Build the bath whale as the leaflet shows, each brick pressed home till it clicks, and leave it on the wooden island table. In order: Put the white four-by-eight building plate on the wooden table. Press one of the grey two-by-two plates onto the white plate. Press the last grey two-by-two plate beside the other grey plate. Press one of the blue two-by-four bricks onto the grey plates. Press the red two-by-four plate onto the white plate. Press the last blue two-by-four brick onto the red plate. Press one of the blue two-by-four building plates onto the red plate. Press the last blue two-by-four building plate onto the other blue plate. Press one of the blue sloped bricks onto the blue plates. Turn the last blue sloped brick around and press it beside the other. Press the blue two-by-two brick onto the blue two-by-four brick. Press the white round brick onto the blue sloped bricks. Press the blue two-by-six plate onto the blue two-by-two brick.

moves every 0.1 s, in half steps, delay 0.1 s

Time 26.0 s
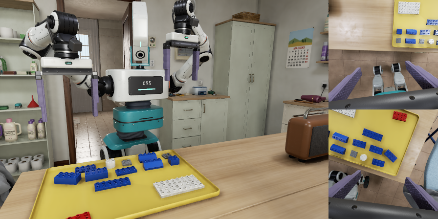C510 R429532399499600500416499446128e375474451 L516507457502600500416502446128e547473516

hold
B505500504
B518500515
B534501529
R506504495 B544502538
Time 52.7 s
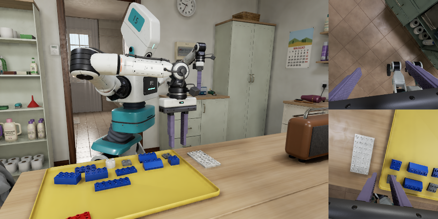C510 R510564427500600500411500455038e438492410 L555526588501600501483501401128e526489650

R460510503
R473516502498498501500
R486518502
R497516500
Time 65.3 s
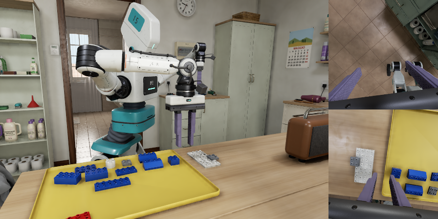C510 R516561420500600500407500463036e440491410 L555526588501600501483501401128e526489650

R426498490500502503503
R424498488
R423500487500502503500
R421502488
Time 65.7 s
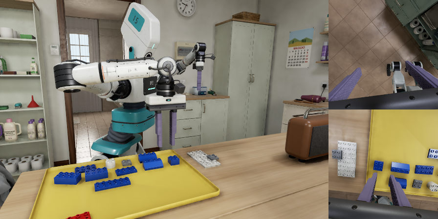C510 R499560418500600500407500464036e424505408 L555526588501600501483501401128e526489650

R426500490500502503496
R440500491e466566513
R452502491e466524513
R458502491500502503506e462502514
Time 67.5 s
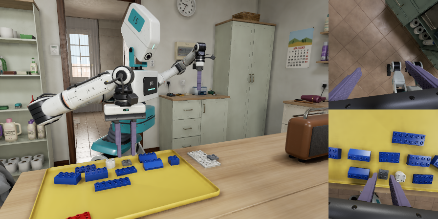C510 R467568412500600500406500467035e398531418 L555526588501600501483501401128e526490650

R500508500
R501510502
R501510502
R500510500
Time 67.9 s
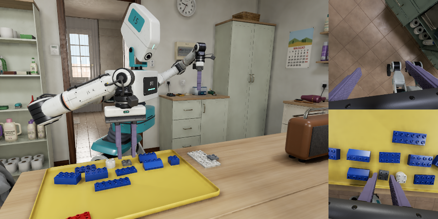C510 R468570413499600500406500467035e398532419 L555526588501600501483501401128e526490650

R500510500
R500510500
R499510498
R500510500
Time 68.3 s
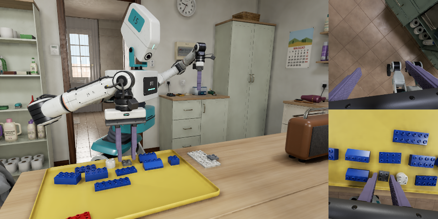C510 R468572413499600500406500467035e397532419 L555526588501600501483501401128e526490650

R501508502
R500504500
R502502499
hold
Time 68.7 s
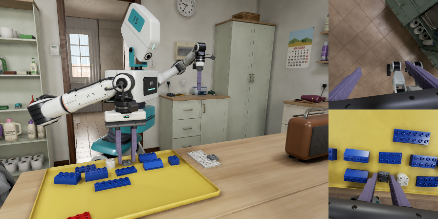C510 R468573413499600500406500467035e397532420 L555526588501600501483501401128e526490650

R500500500
hold
hold
R500500500500500500492
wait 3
R500500500500500500492
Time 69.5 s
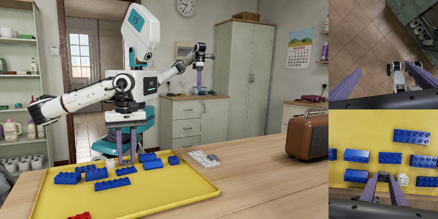C510 R468573413499600500406500467027e397532420 L555526588501600501483501401128e526490650

R500500500500500500492
hold
hold
R500500500500500500492
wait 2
R500486500
R502472499
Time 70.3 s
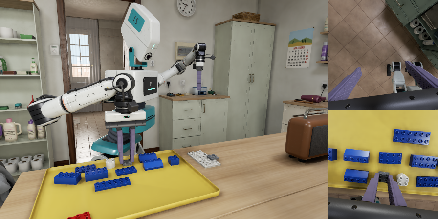C510 R467573413499600500406499467025e397532420 L555526588501600501483501401128e526490650

R503458497
R509452498
R530458501
R551470504500498500500
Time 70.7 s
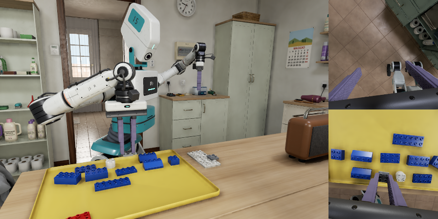C510 R469564412500600500406500467025e400531417 L555526588501600501483501401128e526490650

R568484505
R573496506500498500500
R573498508500498500500
R572498510
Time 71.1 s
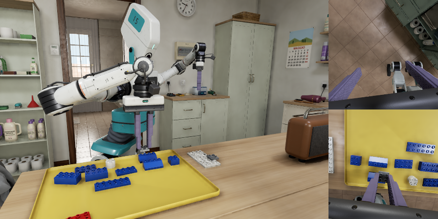C510 R484561413498600500406499466025e412521410 L555526588501600501483501401128e526490650

R569500510500498497500e552454487
R567504508
R567504508499498498500e554450496
R570502508
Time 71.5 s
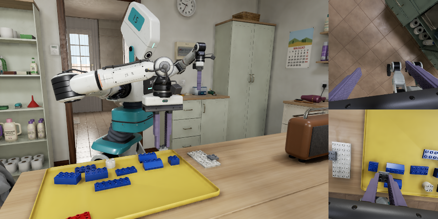C510 R500561416499600500406499465025e425510407 L555526588501600501483501401128e526489650

R572496504500498497500e559446505
R572502504
R573502506500498497500
R570504508e566460515
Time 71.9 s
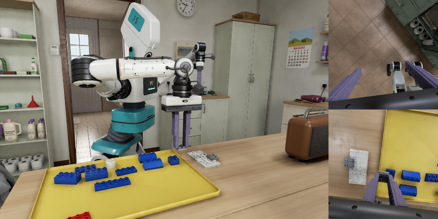C510 R514561417499600500407499464025e439498408 L555526588501600501483501401128e526489650

R563508506499498498500
R554516504
R533528501502498499500e532492510
R513534500
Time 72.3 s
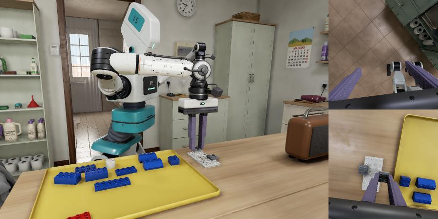C510 R529564418499600500407499462025e453492411 L555526588501600501483501401128e526489650

R503530500e504498502
R500522500
R501510502
hold
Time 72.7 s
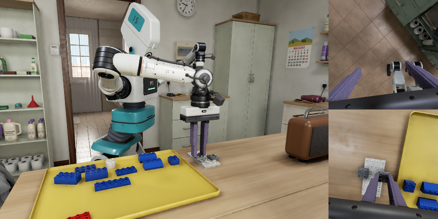C510 R530570418499600500408500462025e455491412 L555526588501600501483501401128e526489650

hold
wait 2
R499502498
R497504500
hold
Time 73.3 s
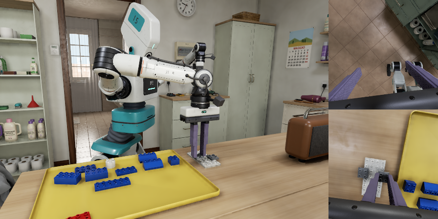C510 R530570418500600500408500462025e455491412 L555526588501600501483501401128e526489650

R500504500
R500504500
R500504500
hold
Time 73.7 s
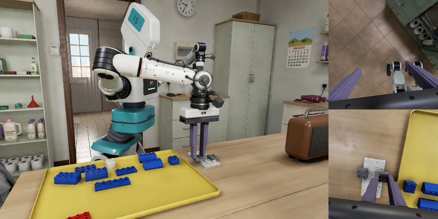C510 R530571418499600501408500462025e455492412 L555526588501600501483501401128e526489650

R500502500
hold
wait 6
R500502500
R500502500498502501500
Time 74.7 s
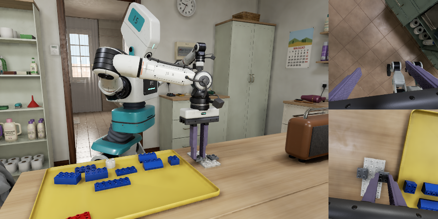C510 R530571418499600500408500462025e455492412 L555526588501600501483501401128e526489650

hold
R500500500500500500500
R500502500
Re500492503
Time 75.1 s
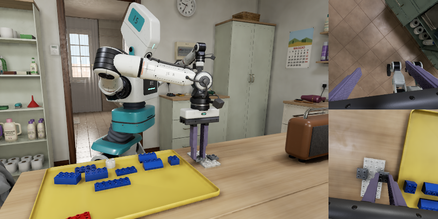C510 R530572418499600500407499462025e456492412 L555526588501600501483501401128e526489650

R500502500
Re500490503
R500502500
R500502500
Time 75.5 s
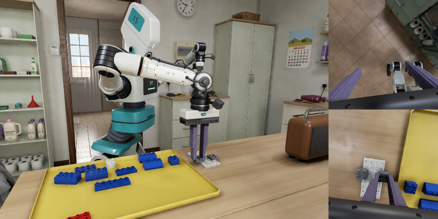C510 R530572418499600500407499462025e456490412 L555526588501600501483501401128e526489650

hold
R499504498
hold
R499506498
R500508500
hold
R500508500
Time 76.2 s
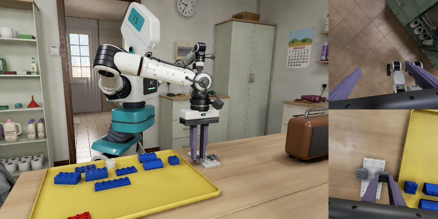C510 R530572418499600500407500462025e456490412 L555526588501600501483501401128e526489650

hold
hold
R500506500
R500508500
hold
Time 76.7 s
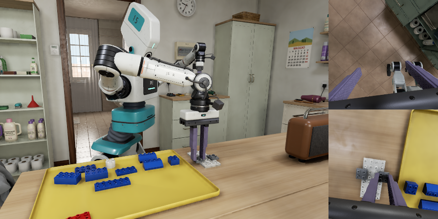C510 R530573418499600500407499462025e456490412 L555526588501600501483501401128e526489650

R498508501
hold
hold
R498504501
R498500501500500500515
R500500500500500500511
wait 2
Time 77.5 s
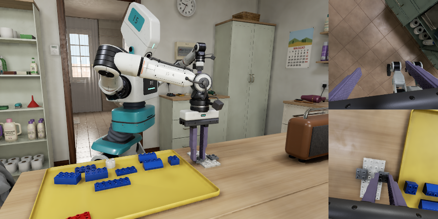C510 R530573418499600500407499462025e456490412 L555526588501600501483501401128e526489650

hold
hold
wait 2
R500486500
R500470500
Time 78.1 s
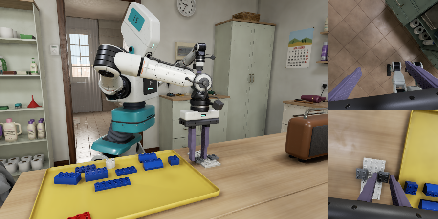C510 R530573418499600500407499462036e456490412 L555526588501600501483501401128e526489650

R500456500
R499446498500498500504
R495434497500490500500
R485430495500482500500
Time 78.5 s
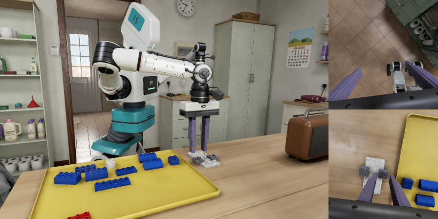C510 R530564418500600500408500462036e454487413 L555526588501600501483501401128e526489650

R464442489501480502500
R446460480501480502500
R435480477498478501500
R430494476498478501500
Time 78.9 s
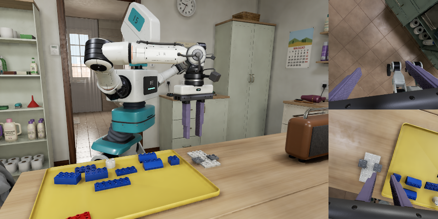C510 R522551415500600500414500449040e446486412 L555526588501600501483501401128e526489650

R428500475501480502500
R428500475501480502500
R428502475498478501500
R430502476498478501500
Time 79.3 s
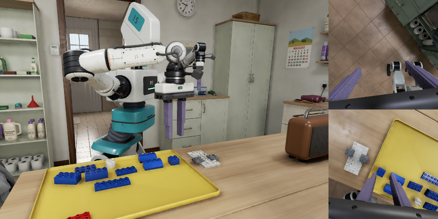C510 R506550410500600500424500435040e431495409 L555526588501600501483501401128e526489650

R428500475500480503500
R431500475500482503500
R456500485500488503500
R485500495
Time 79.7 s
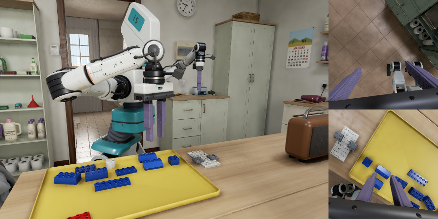C510 R491550405500600500435500424040e420512408 L555526588501600501483501401128e526489650

hold
hold
hold
Re500498500
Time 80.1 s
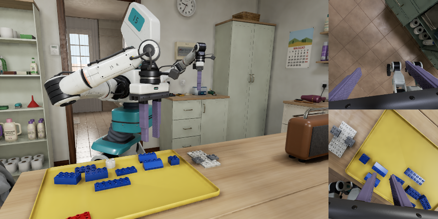C510 R489550404499600500437500423040e419513408 L555526588501600501483501401128e526489650

Re500498500
Re493484504
Re488476505
Re485466507
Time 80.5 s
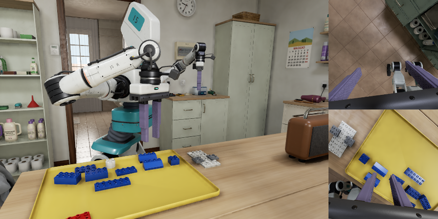C510 R489550404499600500437499423040e419512408 L555526588501600501483501401128e526489650

Re481454511
Re482448513
Re485440516
Re488434520
